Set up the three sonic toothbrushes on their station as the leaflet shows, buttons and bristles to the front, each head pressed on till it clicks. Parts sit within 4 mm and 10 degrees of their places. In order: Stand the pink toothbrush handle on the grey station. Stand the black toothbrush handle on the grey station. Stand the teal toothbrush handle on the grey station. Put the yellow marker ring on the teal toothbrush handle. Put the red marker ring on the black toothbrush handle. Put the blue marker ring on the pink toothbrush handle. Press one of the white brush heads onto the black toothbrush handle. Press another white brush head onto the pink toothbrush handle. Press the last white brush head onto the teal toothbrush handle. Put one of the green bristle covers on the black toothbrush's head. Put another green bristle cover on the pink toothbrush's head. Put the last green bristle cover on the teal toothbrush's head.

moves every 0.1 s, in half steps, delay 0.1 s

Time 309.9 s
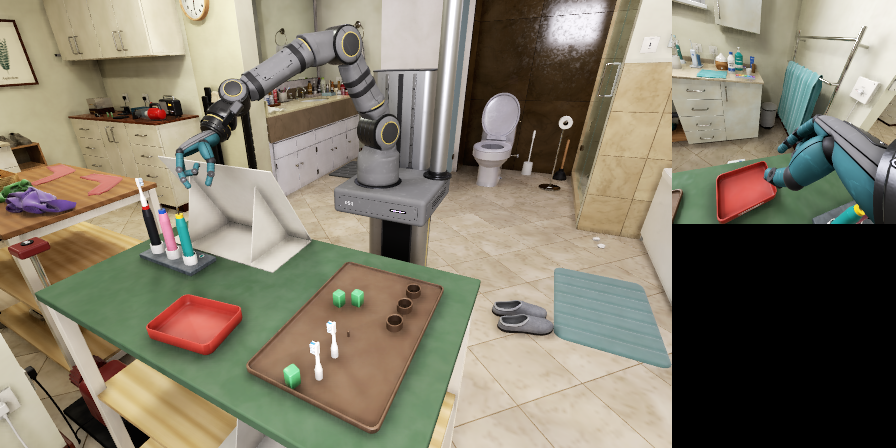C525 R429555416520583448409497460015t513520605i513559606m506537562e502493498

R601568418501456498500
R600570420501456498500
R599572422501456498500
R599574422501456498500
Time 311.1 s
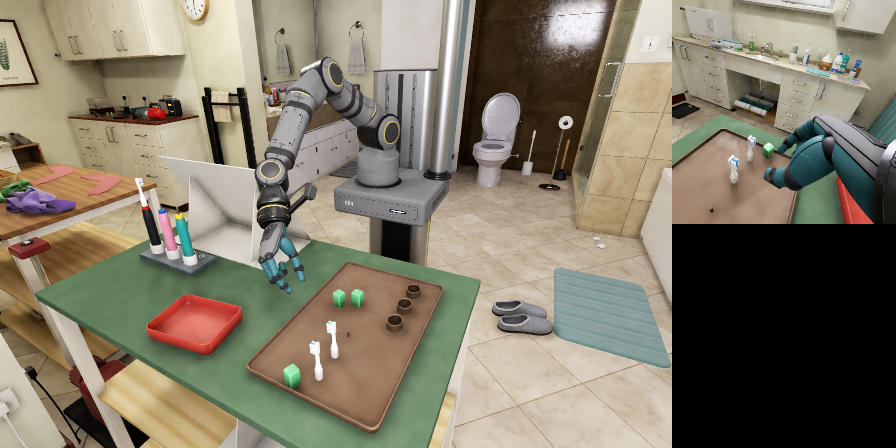C525 R477591381549583472450500413015t513520605i513559606m506537562e490512479

R551546464
R530528478
R516516488
hold
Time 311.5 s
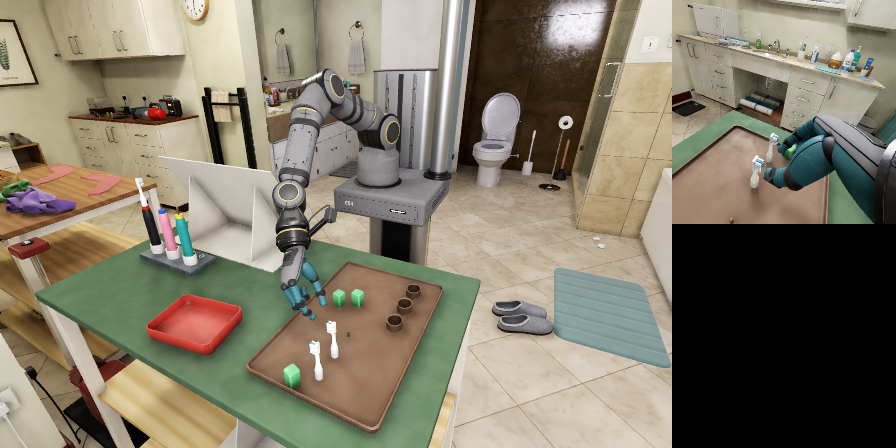C525 R487600373549583474453500412015t513520605i513559606m506537562e490518473

hold
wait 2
R504506497
R512514495
R525528488
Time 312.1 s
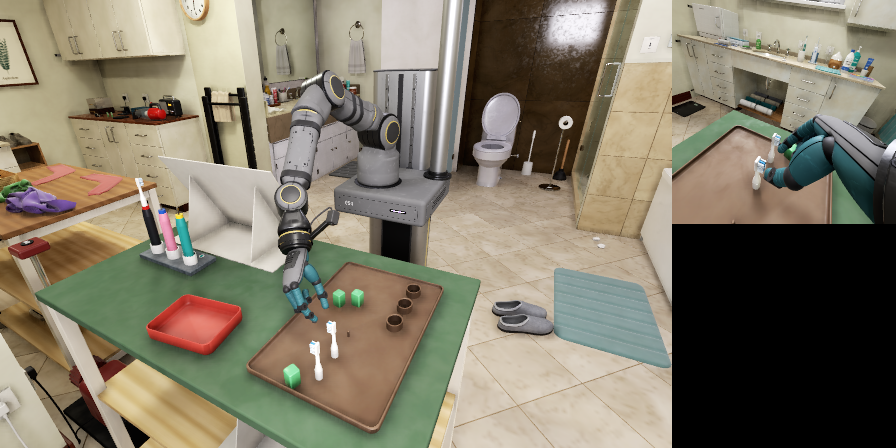C525 R488601373549583473453500412015t513520605i513559606m506537562e490519472

R531538485
R528536486
R520526488
R510514494
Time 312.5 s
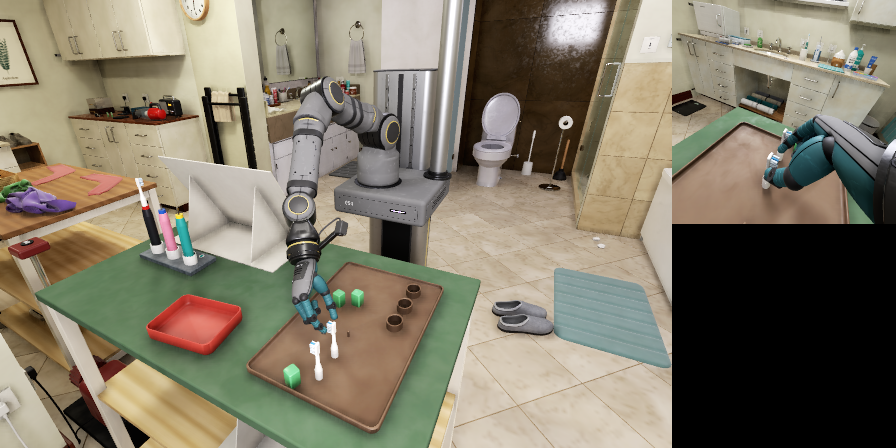C525 R492606371549583474453500412015t513520605i513559606m506537562e490523470

hold
hold
hold
Rt500503500i500495500
Rt500505500i500493500
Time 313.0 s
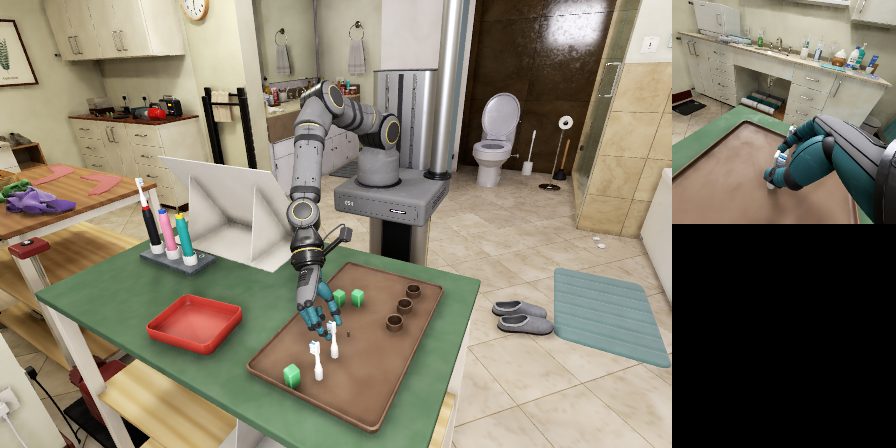C525 R494608370549583473453500412015t513520605i513559606m506537562e490525469

R502500501t500505500i500493500
Rt500505500i500492499
Rt500505500i501493500
Rt500505500i501493500
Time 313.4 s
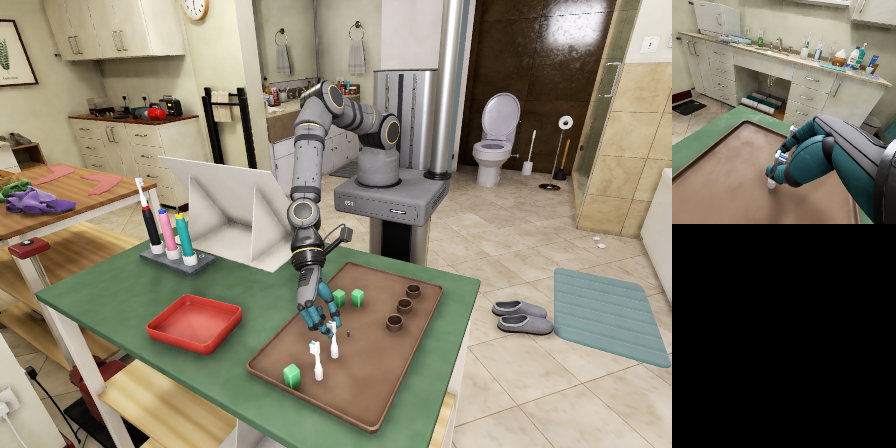C525 R494608370549583473453500412006t513525605i513551606m506537562e490525469

Rt500501500i501496500
Rt500507498i501492497
Rt501514495i502485493m500500497
Rt502521492i503483491
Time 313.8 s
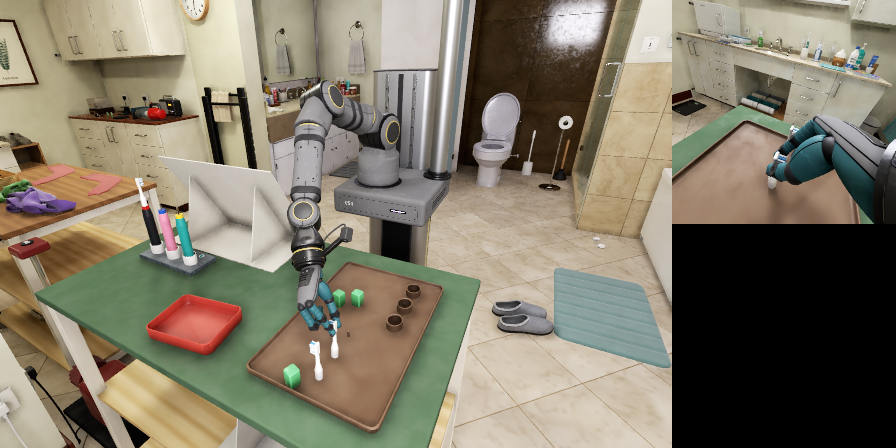C525 R494608370549583473453500412003t513525605i514546606m506537562e490525469

Ri503484491
Rt503523492i504480491m500500497
hold
Rt502521493m500500497
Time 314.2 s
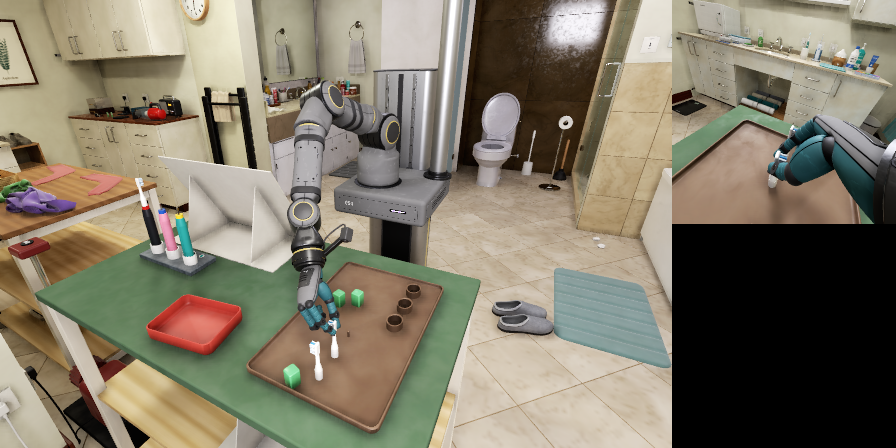C525 R494608370549583473453500412001t513528604i515547606m506537559e490525469

R498496499
R498488499i504478490m500500497
R497476501
R493454508
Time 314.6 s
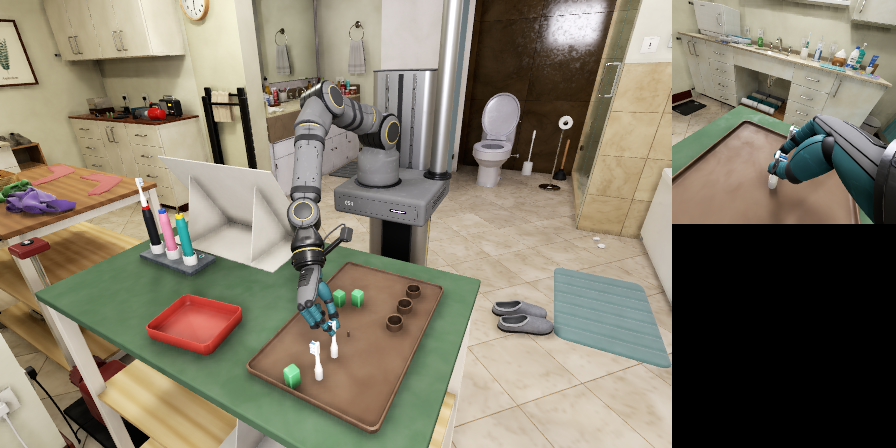C525 R494608370549583473453500412001t512529605i513547606m506537556e490525469

R486434517t504520492m500501498
R470412534500502500500
R452400551500504500500e525418547
R434394567500510500500e525414559
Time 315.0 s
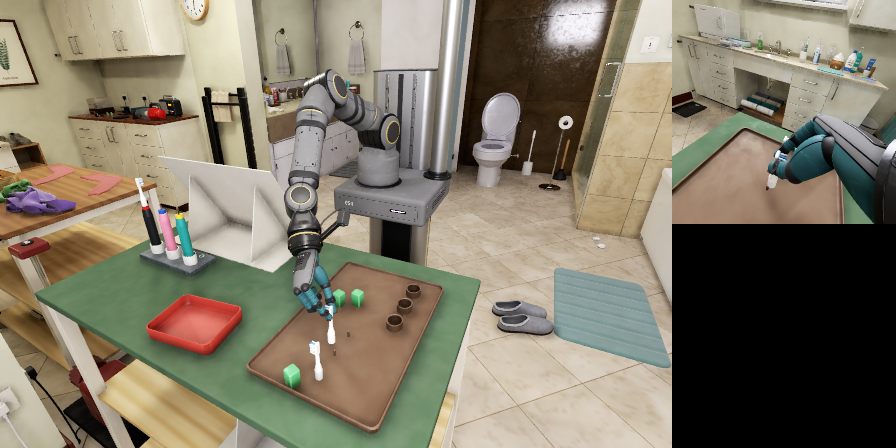C525 R492599372549583473452500412001t513529605i514547606m506538553e492517472

R425396576500516500500e528418565
R419400579501524498500e531424569
R413406581503532499500
R411410581501538498500
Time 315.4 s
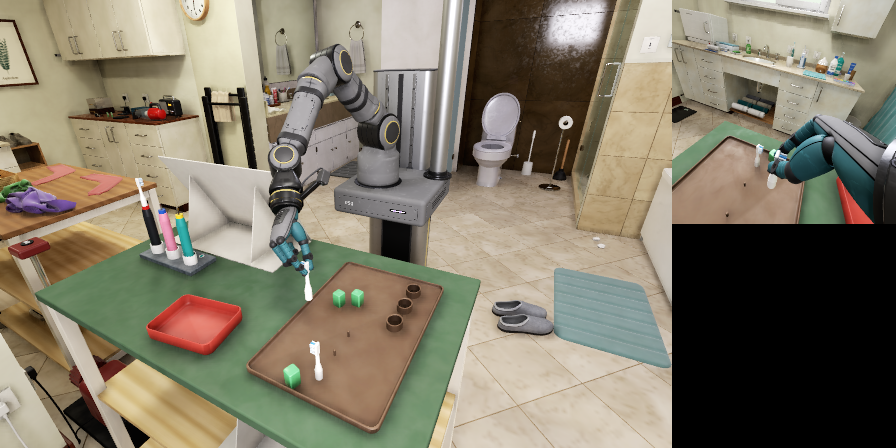C525 R481582383547583469446499416001t513529605i514547606m506538553e496504483

R408414582500544500500
R404418582500546500500
R402422581502548501500
R399426582502548501500
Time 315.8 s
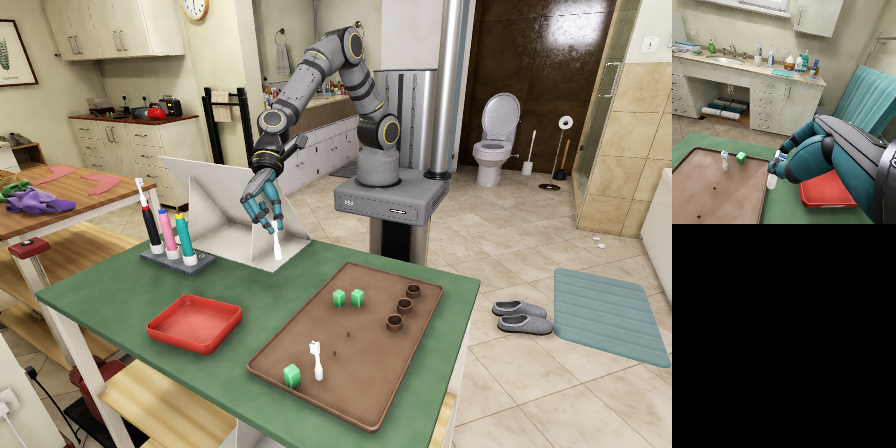C525 R466568396539583459428500431001t513529605i514547606m506538553e504494493

R399430582500550500500
R395436582500550500500
R394442584500550500500
R392448583500552500500
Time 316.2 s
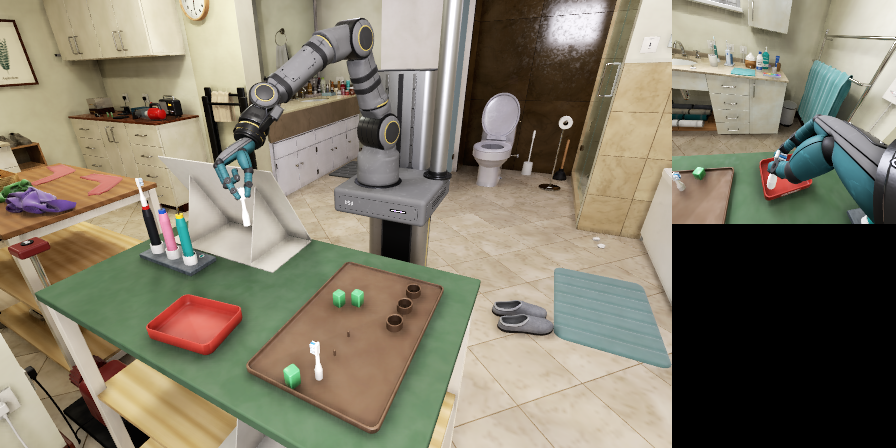C525 R449556409526583450411500453001t513529605i514547606m506538553e510490498

R392452583500552500500
R390460582500552500500
R390468582502552501500
R390476582502552501500
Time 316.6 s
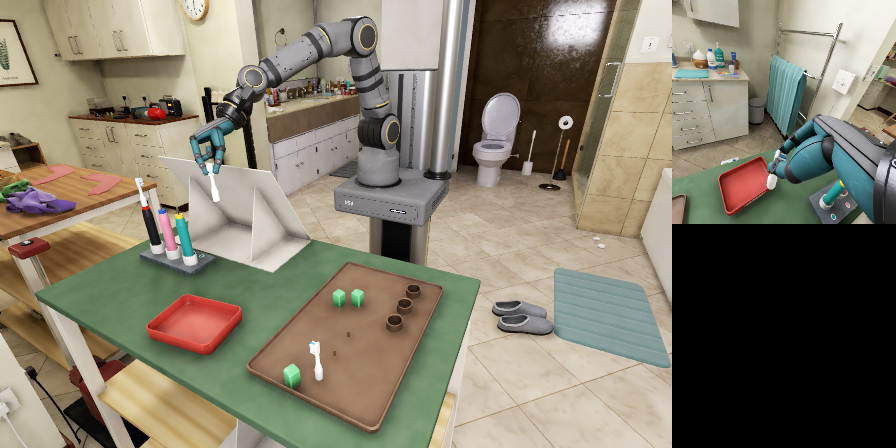C525 R431548422511583445402500481001t513529605i514547606m506538553e512489500

R391484580502552501500
R393494581500552500500
R392504583500552500500
R392516583500550500500
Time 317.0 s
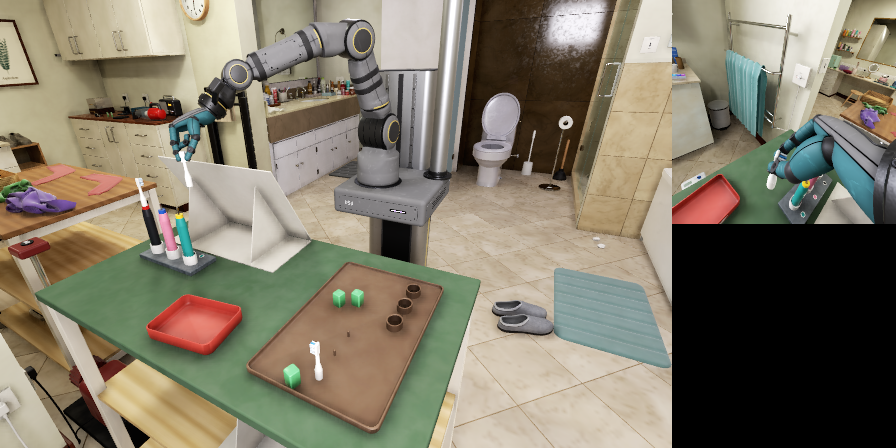C525 R413545436495583444400500510001t513529605i514547606m506538553e509490497

R392528583501550503500
R396544583501544503500
R402558581501536503500
R416568571500526500500
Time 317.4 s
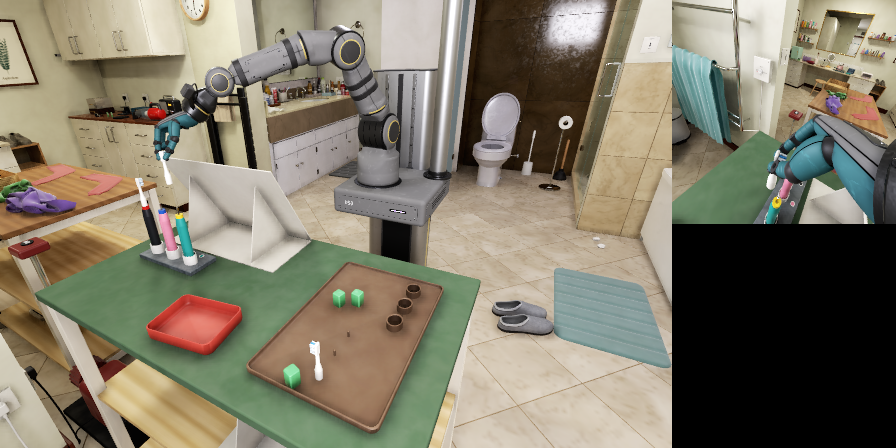C525 R395548450480583448407500537001t513529605i514547606m506538553e503496490

R434568560500518500500
R455560542
R472546526
R483530514
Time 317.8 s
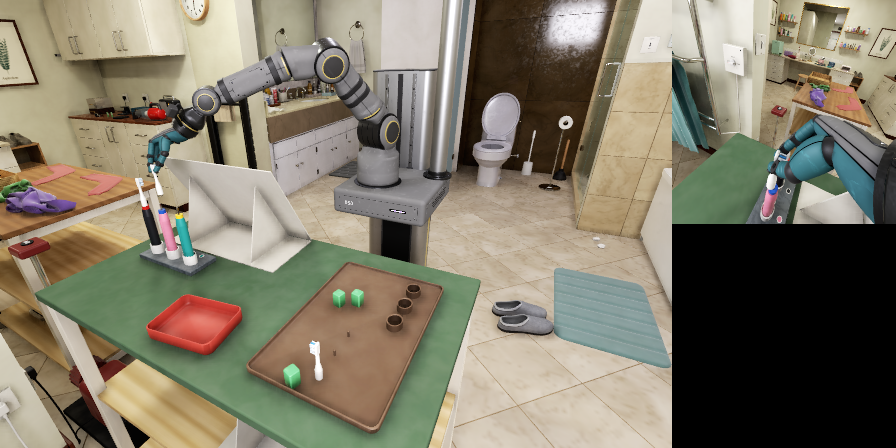C525 R383559460474583451412501548001t513529605i514547606m506538553e494502488

R493518505
R496508503
hold
hold
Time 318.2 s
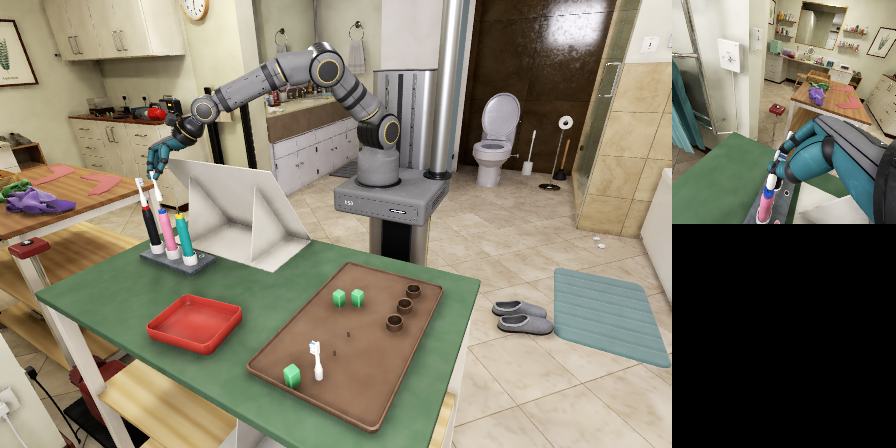C525 R380563462473583451412500548001t513529605i514547606m506538553e491504489

hold
R498500499503502504500
R496502498505502507500
R496506498
R498510499
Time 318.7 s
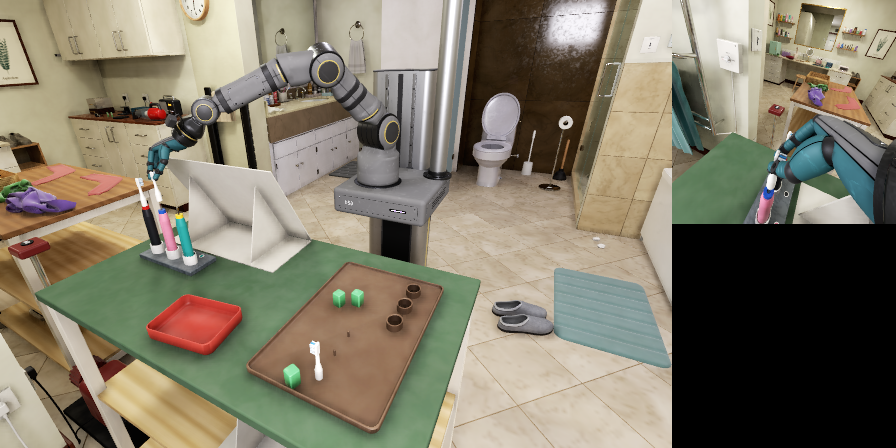C525 R380563462472583452413498549001t513529605i514547606m506538553e491504488

R499512502502500501500
R500512500
R500512500
R500514500
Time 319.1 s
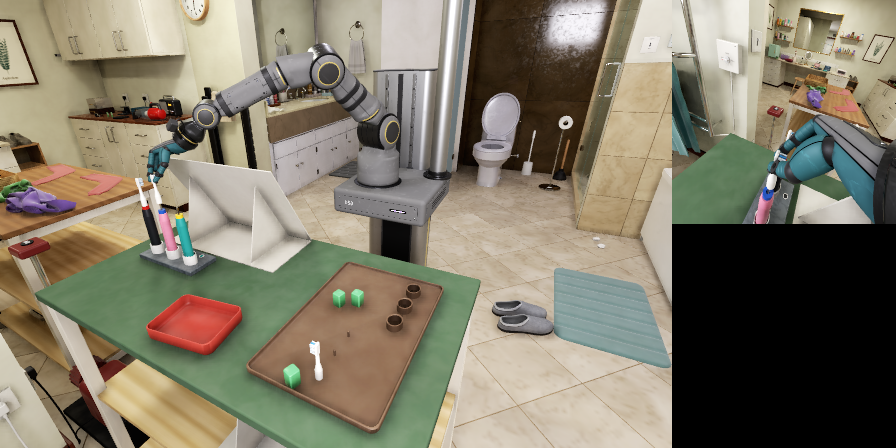C525 R380565462470583453413496549001t513529605i514547606m506538553e491505487

hold
Rt504519493
hold
hold
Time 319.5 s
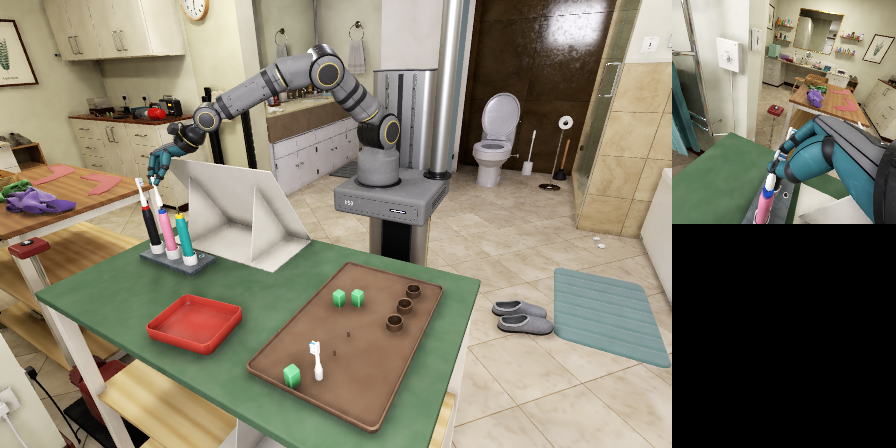C525 R380567462470583453413496549001t514529605i514547606m506538553e491505487

R498506499
R499508497
R501512498t500520493i504478490
R501514498
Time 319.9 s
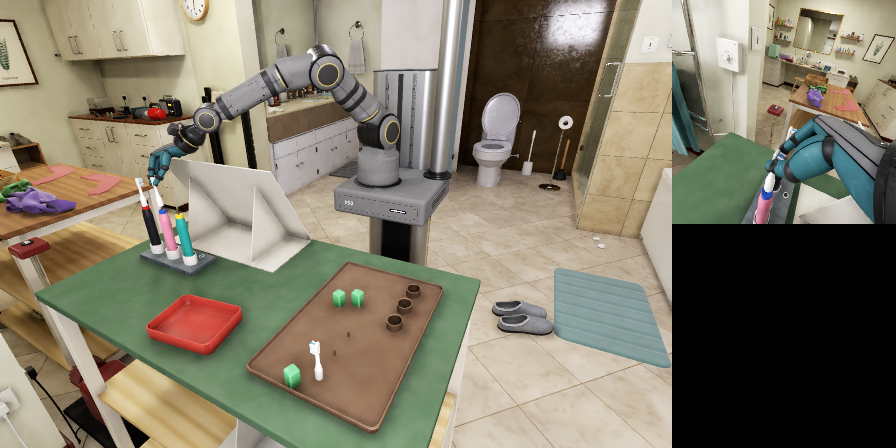C525 R380567462470583453413496549001t517529605i514547606m506538553e491505486

R500516500
R500516500
R500516500
R501518498
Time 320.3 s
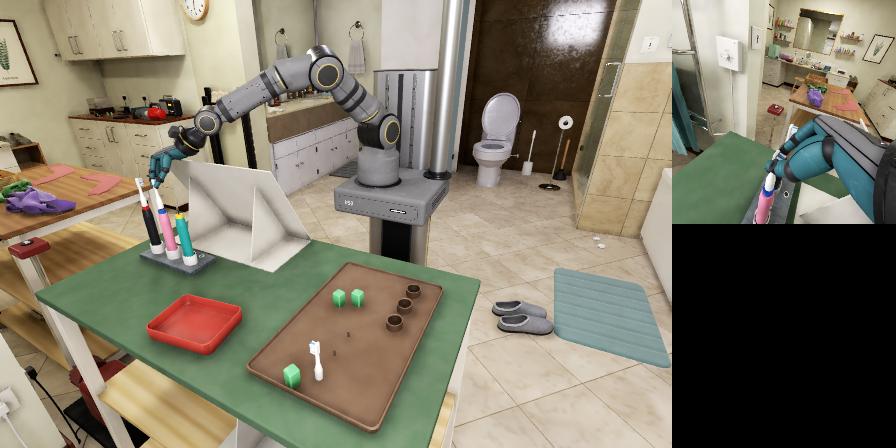C525 R380569462470583453413496549001t516528605i513546606m506538553e490506486

R499520497
R499522497t498520492
hold
hold
